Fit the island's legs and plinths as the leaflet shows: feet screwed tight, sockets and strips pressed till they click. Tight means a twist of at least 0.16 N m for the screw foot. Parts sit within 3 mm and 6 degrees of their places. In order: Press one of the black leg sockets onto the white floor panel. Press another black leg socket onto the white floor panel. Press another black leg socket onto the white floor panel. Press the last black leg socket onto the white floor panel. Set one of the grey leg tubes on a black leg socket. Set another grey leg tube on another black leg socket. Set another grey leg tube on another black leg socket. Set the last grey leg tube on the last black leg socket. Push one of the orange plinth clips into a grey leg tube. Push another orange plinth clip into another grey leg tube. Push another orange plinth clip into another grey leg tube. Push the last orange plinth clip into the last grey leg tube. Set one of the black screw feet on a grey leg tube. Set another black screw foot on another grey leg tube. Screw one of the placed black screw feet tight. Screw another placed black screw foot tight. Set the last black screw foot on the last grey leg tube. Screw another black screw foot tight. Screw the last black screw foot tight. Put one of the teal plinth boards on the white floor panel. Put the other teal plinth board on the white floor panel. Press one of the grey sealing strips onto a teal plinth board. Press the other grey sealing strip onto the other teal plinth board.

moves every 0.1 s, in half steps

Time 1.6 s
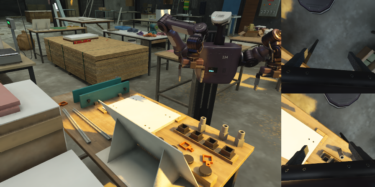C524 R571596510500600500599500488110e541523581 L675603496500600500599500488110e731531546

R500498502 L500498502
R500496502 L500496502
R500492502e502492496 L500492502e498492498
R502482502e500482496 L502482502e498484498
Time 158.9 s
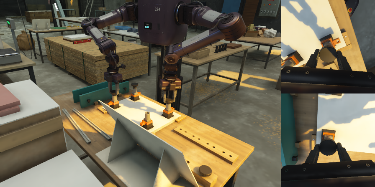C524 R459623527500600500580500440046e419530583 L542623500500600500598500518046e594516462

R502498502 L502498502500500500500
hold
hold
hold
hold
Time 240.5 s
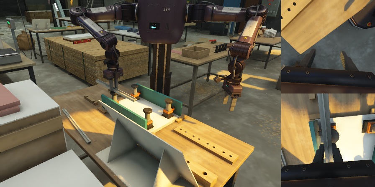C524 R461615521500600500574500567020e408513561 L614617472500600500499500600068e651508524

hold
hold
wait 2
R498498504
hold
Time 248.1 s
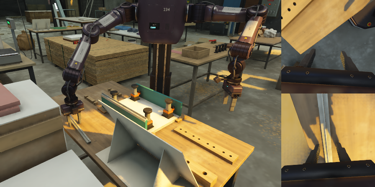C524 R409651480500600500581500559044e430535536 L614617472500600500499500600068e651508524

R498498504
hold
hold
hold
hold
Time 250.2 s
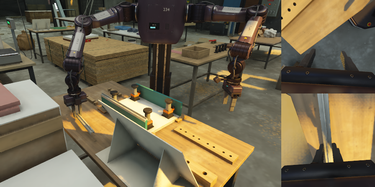C524 R415637486499600500581501559020e419524545 L614617472500600500499500600068e651508524

R572440563500496498500
R574442563
R574442563502498500500
R574444561502496498500
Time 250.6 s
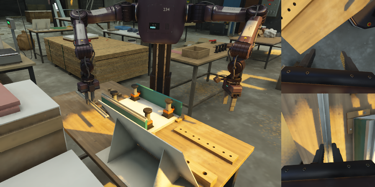C524 R431624499499600500579501561020e409516558 L614617472500600500499500600068e651508524

R574446563
R578456567500498500500
R581474572500496500500
R583488572
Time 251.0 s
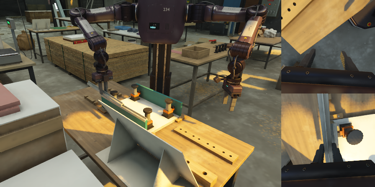C524 R448616514500600499578501563020e406514565 L614617472500600500499500600068e651508524

R583494572502498498500
R585498574502496498500e507506482
R583498574500496500500e514504469
R583498572500496500500e517508459
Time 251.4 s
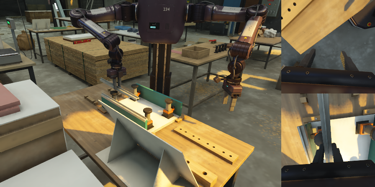C524 R467616529500600499576501565020e407516563 L614617472500600500499500600068e651508523

R583498574e523518451
R585498574500498500500e532528440
R585498574500496500500e545536429
R580498567e555540426
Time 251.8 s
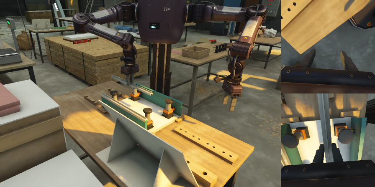C524 R486616545500600500575500566020e415521550 L614617472500600500499500600068e651508523

R568498559502498498500e561530430
R549498543e552516443
R520498523500498500500e528504470
hold
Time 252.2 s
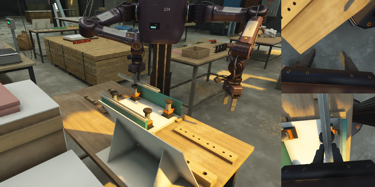C524 R495615552500600500574500567020e425526537 L614617472500600500499500600068e651508523

hold
R498500502
R516500495e522494475
R549502479e564488440
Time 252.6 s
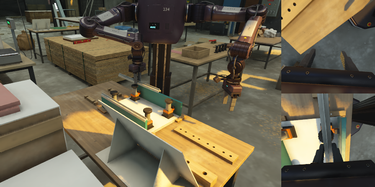C524 R497616551500600500574500567020e427526535 L614616472500600500499500600068e651508523

R575502465e596476420
R583502461e597484434
R580502465e589490452
R578502467e591482460
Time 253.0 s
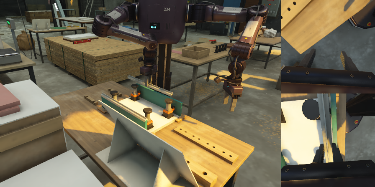C524 R515617542499600500574500567020e448522521 L614617472500600500499500600068e651508523

R572506469e578490471
R560514474e559508486
R539520483e536514494
R516522493
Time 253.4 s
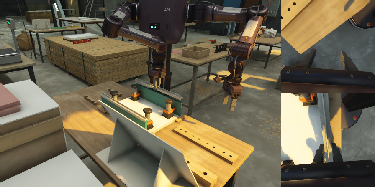C524 R527620537500600500574500567020e462523516 L614617472500600500499500600068e651508523

R502522500
R498522502
R498522504
R498526504
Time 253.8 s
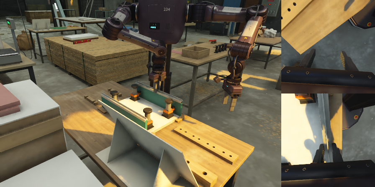C524 R527626537500600500574500567020e463526517 L614617472500600500499500600068e651508523

R500524502
R498514502
R498510500
R498504500
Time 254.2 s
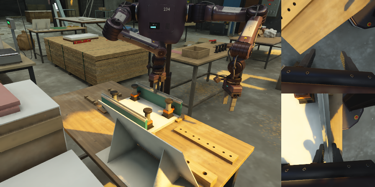C524 R527626537500600500574500567020e463527517 L614617472500600500499500600068e650508523

R498500500
hold
hold
hold
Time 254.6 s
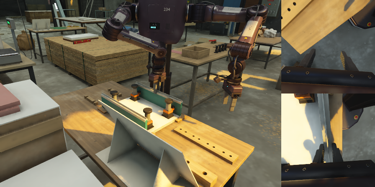C524 R527626537500600500574500567020e463527517 L614617472500600500499500600068e651508523

hold
R498500502500500500530
hold
hold
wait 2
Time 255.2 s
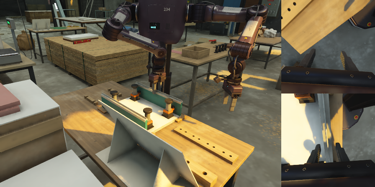C524 R527626537500600500574500567047e463527517 L614617472500600500499500600068e651508523

hold
R500480504
R500444504
R478432505
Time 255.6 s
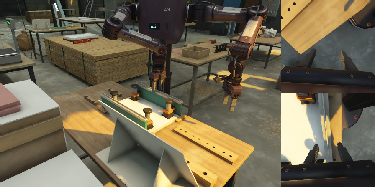C524 R527621537500600500574500567050e462524516 L614617472500600500499500600068e651508523

R433454510e433458510
R399474513e402462528
R387480514e389466545
R389482517e386464557
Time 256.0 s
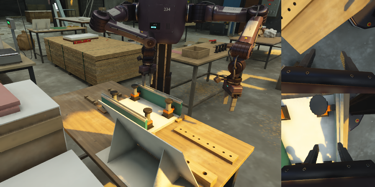C524 R508613539500600500574500567050e442516522 L614617472500600500499500600068e651508523

R391482517
R393482515
R393482515
R403482516
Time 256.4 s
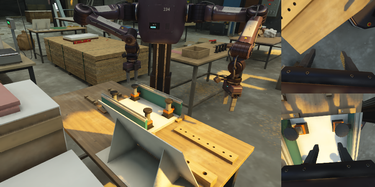C524 R484609542500600500574500567050e417508543 L614617472500600500499500600068e651508524

R423486513500502500500e432496614
R449492511
R478496505
R494498500
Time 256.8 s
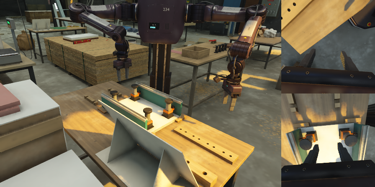C524 R473607544501600500574499567050e407508562 L614616472500600500499500600068e651508524

R500500500
hold
hold
hold
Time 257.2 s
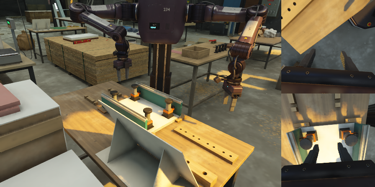C524 R473607544500600500574500567050e407508561 L614617472500600500499500600068e651508523

R496502504
hold
R498500502
hold
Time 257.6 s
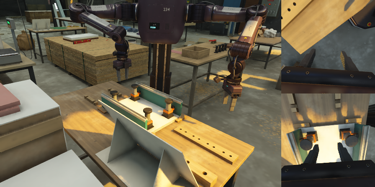C524 R472607544500600500574500567050e407508562 L614617472500600500499500600068e651508523

hold
hold
hold
hold
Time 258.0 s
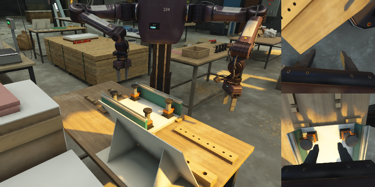C524 R472607544500600500574500567050e407508562 L614617472500600500499500600068e651508523

hold
hold
hold
hold
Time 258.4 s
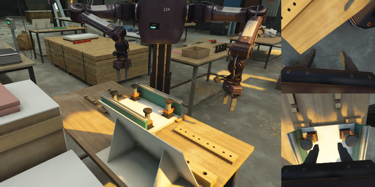C524 R472607544500600500574500567050e407508562 L614617472500600500499500600068e651508523

done
